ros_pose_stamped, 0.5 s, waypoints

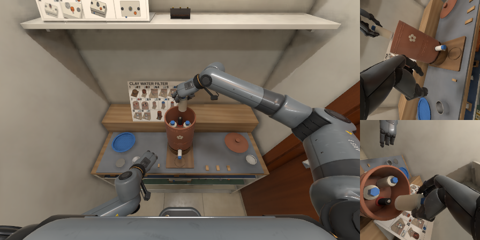R 628 -15 455, 47 10 -88, -21 98 1, 39, tips 17 18 123, 26 73 125, 6 73 124, -14 43 56. L 366 165 252, 34 30 -89, -81 58 -11, 20, tips 17 -21 124, 26 -72 125, 6 -44 74, -13 -40 66. Base. Head 0 50. Camera 128 1 876, 64 0 -77, 0 -100 0
right_pose: {position: {x: 0.6278, y: -0.0148, z: 0.4555}, orientation: {x: -0.100, y: 0.964, z: 0.029, w: 0.245}}
right_gripper: {position: 0.0392}
right_thumb: {thumb_x: 0.0172, thumb_y: 0.0175, thumb_z: 0.1235}
right_index: {index_x: 0.0259, index_y: 0.0735, index_z: 0.1247}
right_middle: {middle_x: 0.0056, middle_y: 0.0730, middle_z: 0.1244}
right_ring: {ring_x: -0.0135, ring_y: 0.0427, ring_z: 0.0565}
left_pose: {position: {x: 0.3656, y: 0.1652, z: 0.2523}, orientation: {x: -0.458, y: 0.857, z: 0.055, w: 0.229}}
left_gripper: {position: 0.0201}
left_thumb: {thumb_x: 0.0169, thumb_y: -0.0211, thumb_z: 0.1237}
left_index: {index_x: 0.0258, index_y: -0.0717, index_z: 0.1255}
left_middle: {middle_x: 0.0056, middle_y: -0.0438, middle_z: 0.0744}
left_ring: {ring_x: -0.0131, ring_y: -0.0403, ring_z: 0.0663}
base: {forward: 0.0000, left: 0.0000, turn_left: 0.000}
head: {pan: 0.000, tilt: 0.873}

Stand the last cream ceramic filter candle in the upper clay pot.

right_pose: {position: {x: 0.6352, y: -0.0015, z: 0.4178}, orientation: {x: -0.093, y: 0.964, z: 0.029, w: 0.248}}
right_gripper: {position: 0.0250}
right_thumb: {thumb_x: 0.0187, thumb_y: 0.0389, thumb_z: 0.1186}
right_index: {index_x: 0.0250, index_y: 0.0626, index_z: 0.1225}
right_middle: {middle_x: 0.0056, middle_y: 0.0626, middle_z: 0.1215}
right_ring: {ring_x: -0.0134, ring_y: 0.0428, ring_z: 0.0564}
left_pose: {position: {x: 0.3651, y: 0.1646, z: 0.2526}, orientation: {x: -0.460, y: 0.856, z: 0.056, w: 0.229}}
left_gripper: {position: 0.0203}
left_thumb: {thumb_x: 0.0167, thumb_y: -0.0205, thumb_z: 0.1237}
left_index: {index_x: 0.0262, index_y: -0.0724, index_z: 0.1255}
left_middle: {middle_x: 0.0056, middle_y: -0.0439, middle_z: 0.0744}
left_ring: {ring_x: -0.0134, ring_y: -0.0410, ring_z: 0.0656}
head: {pan: 0.003, tilt: 0.872}
